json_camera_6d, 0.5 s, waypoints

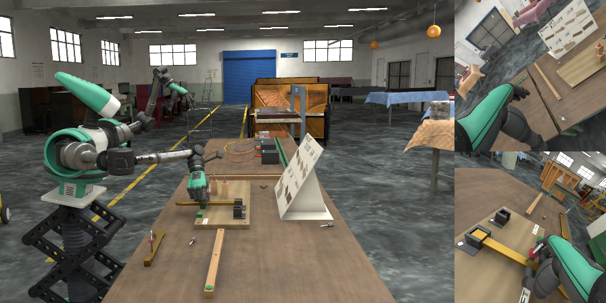R -82 209 1591, 22 97 14, -6 15 -99, 6, tips 18 32 107, 18 60 109, 6 45 62, -10 43 56, -22 42 51. L -238 -222 2122, 2 98 18, -100 1 7, 96, tips 15 12 123, 21 -106 124, 4 -106 125, -13 -107 122, -28 -104 102. Base. Camera 1376, -2 -98 -18
{"right": {"position": [-0.082, 0.209, 1.591], "rotation": [0.974, -0.205, -0.092, -0.061, 0.155, -0.986], "gripper": 0.006, "thumb": [0.018, 0.032, 0.107], "index": [0.018, 0.060, 0.109], "middle": [0.006, 0.045, 0.062], "ring": [-0.010, 0.043, 0.056], "little": [-0.022, 0.042, 0.051]}, "left": {"position": [-0.238, -0.222, 2.122], "rotation": [-0.070, 0.183, -0.981, -0.997, 0.009, 0.073], "gripper": 0.096, "thumb": [0.015, 0.012, 0.123], "index": [0.021, -0.106, 0.124], "middle": [0.004, -0.106, 0.125], "ring": [-0.013, -0.107, 0.122], "little": [-0.028, -0.104, 0.102]}, "base": [0.000, 0.000, 0.000]}

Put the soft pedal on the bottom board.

{"right": {"position": [-0.081, 0.202, 1.591], "rotation": [0.972, -0.207, -0.108, -0.075, 0.158, -0.985], "gripper": 0.011, "thumb": [0.018, 0.028, 0.107], "index": [0.018, 0.062, 0.109], "middle": [0.007, 0.045, 0.062], "ring": [-0.010, 0.043, 0.056], "little": [-0.021, 0.042, 0.051]}, "left": {"position": [-0.239, -0.222, 2.122], "rotation": [-0.070, 0.183, -0.981, -0.997, 0.010, 0.073], "gripper": 0.096, "thumb": [0.015, 0.012, 0.123], "index": [0.021, -0.106, 0.124], "middle": [0.004, -0.106, 0.125], "ring": [-0.013, -0.107, 0.122], "little": [-0.028, -0.104, 0.102]}, "base": [0.000, 0.000, 0.000]}
